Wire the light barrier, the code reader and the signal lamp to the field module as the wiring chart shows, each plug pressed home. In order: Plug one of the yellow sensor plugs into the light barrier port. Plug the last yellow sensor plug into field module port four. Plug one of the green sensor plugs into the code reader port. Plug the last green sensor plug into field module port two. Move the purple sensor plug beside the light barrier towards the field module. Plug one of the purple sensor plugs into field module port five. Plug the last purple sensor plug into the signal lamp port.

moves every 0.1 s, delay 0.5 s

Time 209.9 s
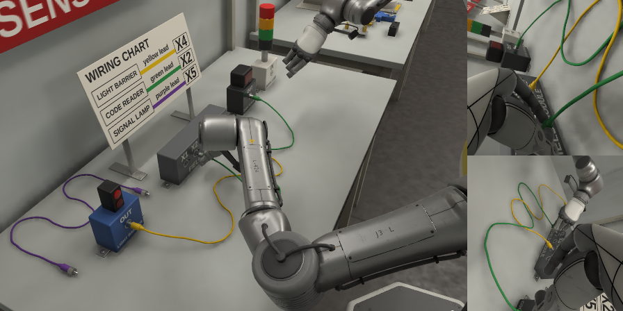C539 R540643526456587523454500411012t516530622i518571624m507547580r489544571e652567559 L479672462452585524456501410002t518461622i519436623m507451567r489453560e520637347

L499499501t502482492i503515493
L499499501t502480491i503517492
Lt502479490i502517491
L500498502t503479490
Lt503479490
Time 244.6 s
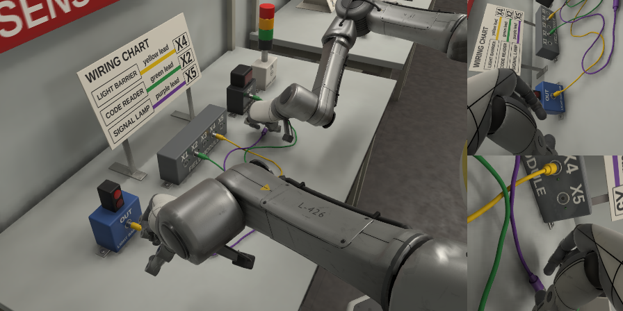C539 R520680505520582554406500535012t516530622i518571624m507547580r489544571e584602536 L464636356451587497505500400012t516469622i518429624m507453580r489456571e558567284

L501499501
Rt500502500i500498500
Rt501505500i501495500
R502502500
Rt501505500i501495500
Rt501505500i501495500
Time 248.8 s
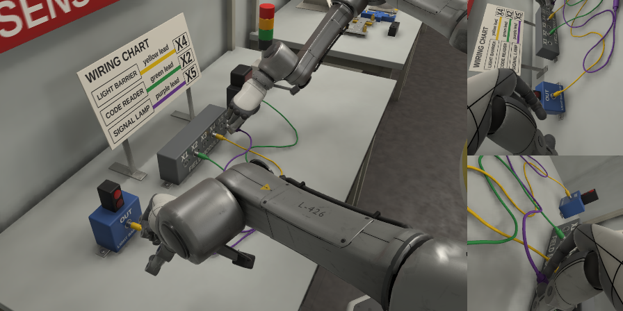C539 R497670493460590516450493414001t518540622i519565623m507549567r489547560e596583544 L464636356451587497505500400012t516469622i518429624m507453580r489456571e558567284

R499500502502500504500t502509496i501492496
R498499502t502508497i501493497
R497499502
R497499502
hold
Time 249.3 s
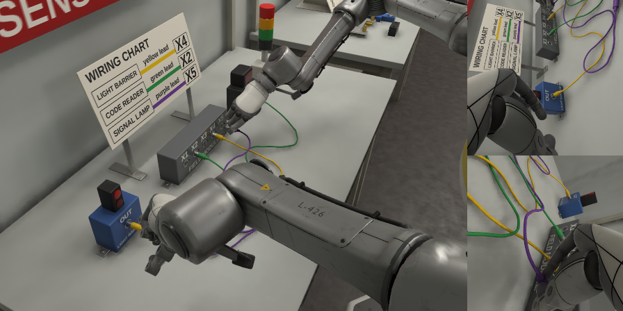C539 R496671494451585520452493413001t518540622i519565623m507549568r489547560e600592548 L464636356451587497505500400012t516469622i518429624m507453580r489456571e558567284

R500499501
R500499501
R499500501
Rt502509496i501492496
R500500501t502511495i502490495
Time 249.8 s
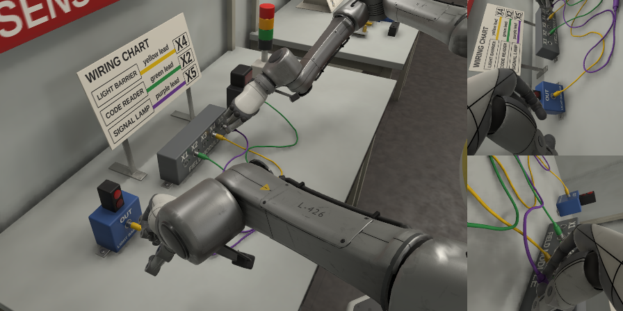C539 R495671495448583522452493413001t518540622i519565623m507549568r489547560e600595549 L464636356451587497505500400012t516469622i518429624m507453580r489456571e558567284

Rt502513495i502488495
R500500501t503515494i503486494
Rt503517493i503484492
R500499502t503519492i503483491
Rt503519492
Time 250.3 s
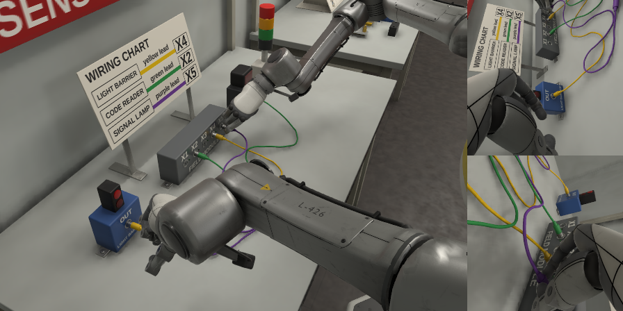C539 R494671495448583522452493413001t518540622i519565623m507549568r489547560e599595548 L464636356451587497505500400012t516469622i518429624m507453580r489456571e558567284

Rt503519492
Rt503519491
R499499502
hold
R498500502
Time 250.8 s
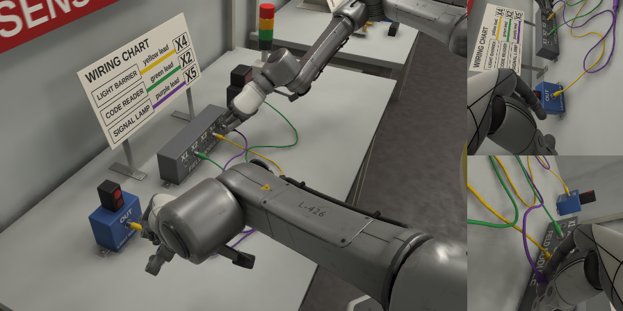C539 R494671495448583522452493413001t518540622i519564623m507549568r489547560e599595548 L464636356451587497505500400012t516469622i518429624m507453580r489456571e557567284

R497500502
R497500503
R496499503
R495499504
R495499504
R495500504
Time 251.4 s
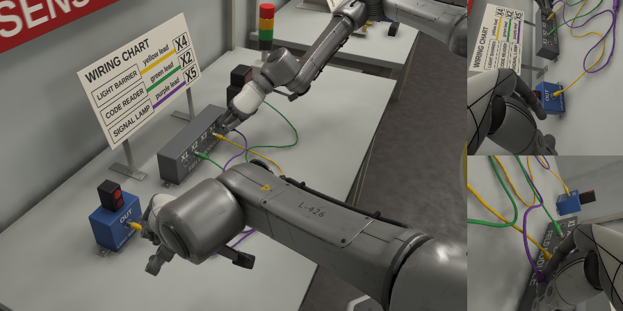C539 R493671495448583522452493413001t518540622i519564623m507549568r489547560e599595548 L464636356450587497505500400012t516469622i518429624m507453580r489456571e557567284

R495500504
R495499504
R494500505
R493500505
hold
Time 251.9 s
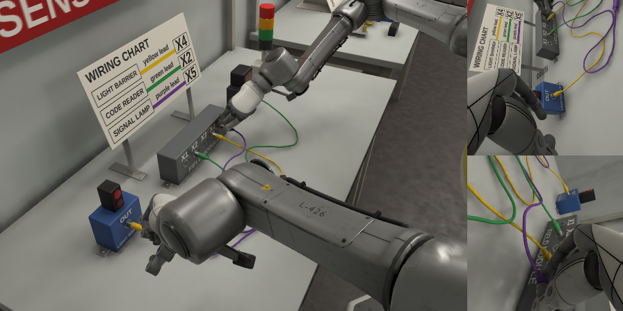C539 R492671496448583522452493413001t518540621i519564623m507549568r489547560e598595548 L464636356450587497505500400012t516469622i518429624m507453580r489456571e557567284

hold
R497501502
R498501502
R499501502
hold
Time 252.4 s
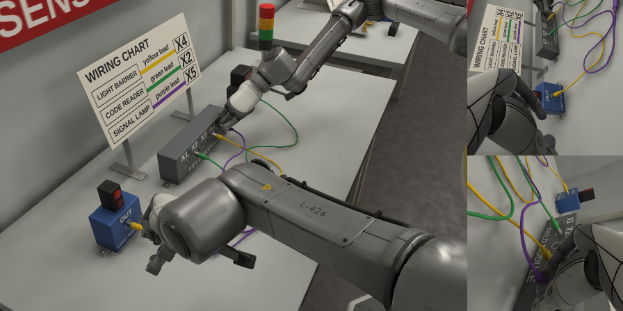C539 R491671496448583521452493412001t518539621i519564623m507549568r489547560e597594547 L464636356450587497505500400012t516469622i518429624m507453580r489456571e557567285

hold
R499501501
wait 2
R500501501
R501501500
R502501500
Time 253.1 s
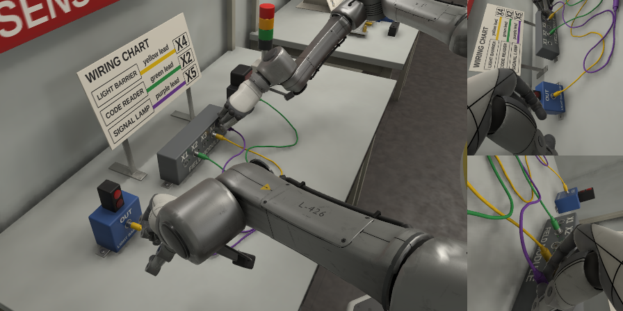C539 R491671496448583522452493413001t518539621i519564623m507549568r489547560e598594547 L464636356450587497505500400012t516469622i518429624m507453580r489456571e557567284

hold
R502501500
hold
R502501500500500500500
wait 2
Rt502510496i502491496
R501501500t500499500i500499500
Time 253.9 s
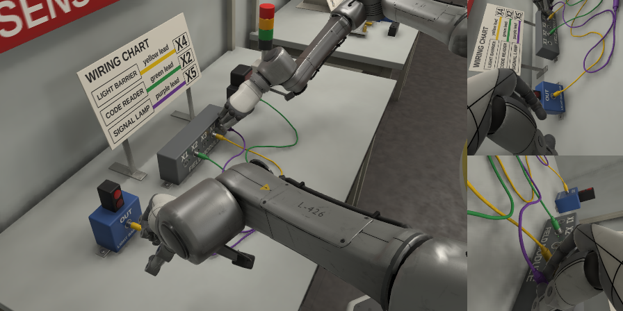C539 R491671496448583522452493413000t518540621i519564623m507549568r489547560e598594547 L464636356451587497505500400012t516469622i518429624m507453580r489456571e558567284

Ri500501500
Rt500499500
Rt500499500i500502500
Rt500499500
Rt499495500i499505500m500500501r500500501
R502498500t499493500i499506500m500499506r500498505
R504491499i499505501m500498508
R507483496500501500500i499501501m500498508r500499506
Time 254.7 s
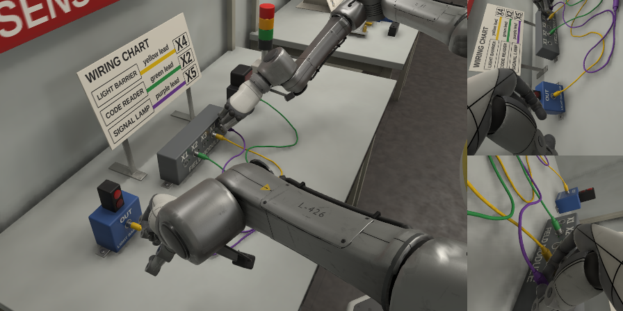C539 R491671496448583522452493413002t518538621i519565623m507549568r489547560e598595547 L464636356451587497505500400012t516469622i518429624m507453580r489456571e558567284

R511476489500505500500t500499501m500500506r500499506
R513475481501510500500i500499500m500501504r500499505e499488498
R512484471501518500500r500498504e488499492
R510495465501525499500r500499502
R510499462501527499500m500500501
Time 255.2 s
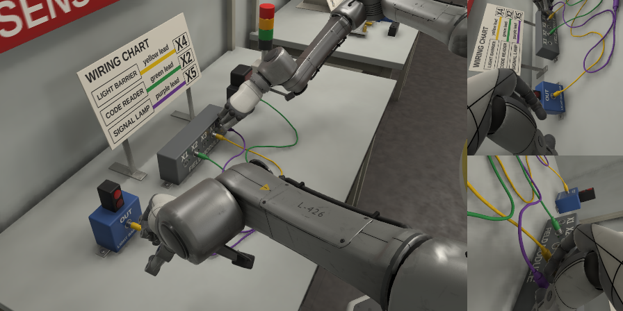C539 R491670496448583522452493413011t517532621i518571623m507547573r489545564e598594548 L464636356451587497505500400012t516469622i518429624m507453580r489456571e558567284

R510498462501528500500
R509498463502528500500
R508499462502528499500e454503451
R508499461502528499500
R508498461502528499500
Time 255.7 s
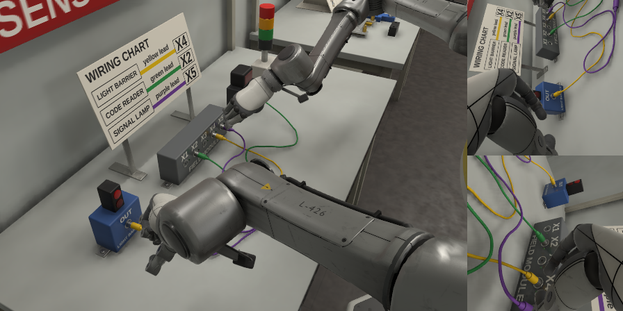C539 R497661485456583535431494428012t516531622i518571624m507547579r489543571e595591545 L464636356450587497505500400012t516469622i518429624m507453580r489456571e558567284

R509498462501529499500
R510499463501528499500e470507440 Le497500502
R511500463501528498500e474493437
R510500463501528498500e478482431
R509500463501528499500e484477430
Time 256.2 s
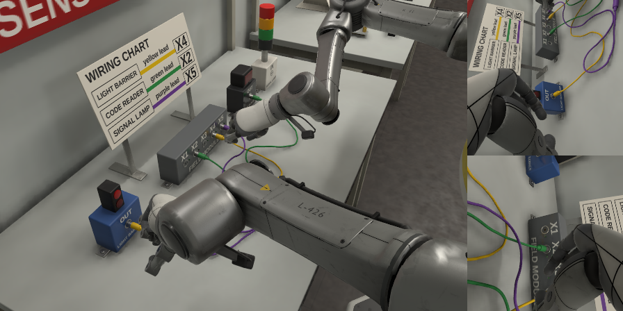C539 R503661465481583553404496473012t516531622i518571624m507547580r489543571e573595523 L464636356451587497505500400012t516469622i518429624m507453580r489456571e558567284

R509499464500528499500e490477431
R508498465500528499500e495483432
R508499466500527499500e499492436
R509506466499523499500e501508447
R510514468499518500500e502520456
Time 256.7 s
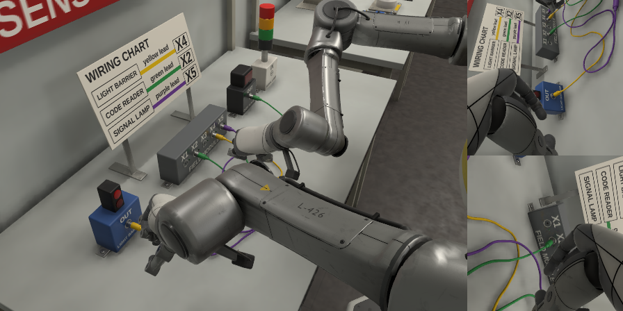C539 R509661445513582555403499525012t516531622i518571624m507547580r489543571e559593491 L464636356451587497505500400012t516469622i518429624m507453580r489456571e558567284

R509520475499511500500
R507521481500505500500
R505517487
R504513492
R502506497
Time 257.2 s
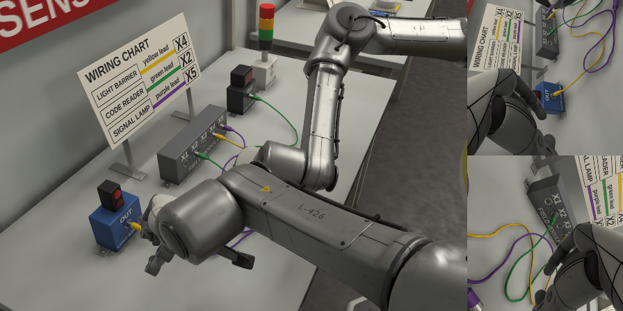C539 R514662425540582542428500569012t516531622i518571624m507547580r489543571e557587458 L464636356451587497505500400012t516469622i518429624m507453580r489456571e557567284

hold
hold
R504500503
R506501506
R508505507
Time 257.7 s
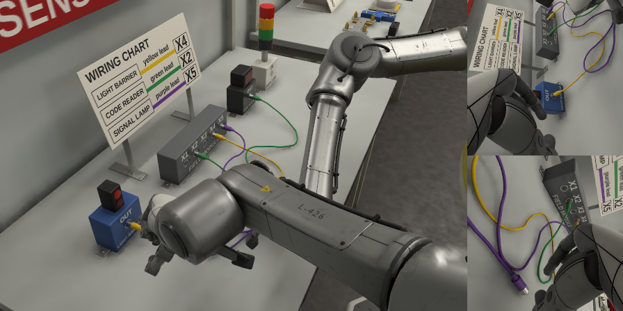C539 R517672415545581537436500577012t516531622i518571624m507547580r489543571e558597446 L464636356451587497505500400012t516469622i518429624m507453580r489456571e558567284

R508509507
R505512505
R503514502
R501514499
R499511498
